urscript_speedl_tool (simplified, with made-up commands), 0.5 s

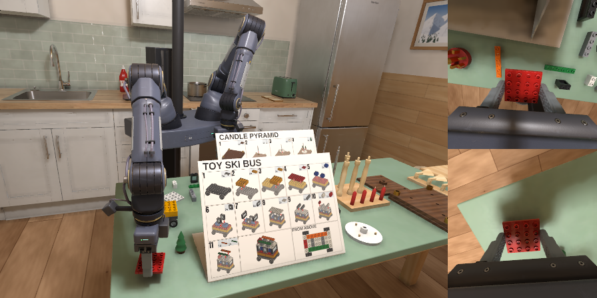R -150 492 521, 0 100 0, -10 0 100, 63. L 37 407 1052, 0 100 0, -92 0 -40, 63. Base. Camera 1298, 2 34 94, 100 -6 0

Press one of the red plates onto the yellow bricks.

right: speedl(in_tool([0.017, 0.091, -0.182, -0.01, -0.01, -0.11]), a=5)
right: rq_move(132)
left: speedl(in_tool([0.000, 0.000, 0.000, 0.00, 0.00, 0.00]), a=5)
left: rq_move(132)
set_base([0.000, 0.000, 0.000])
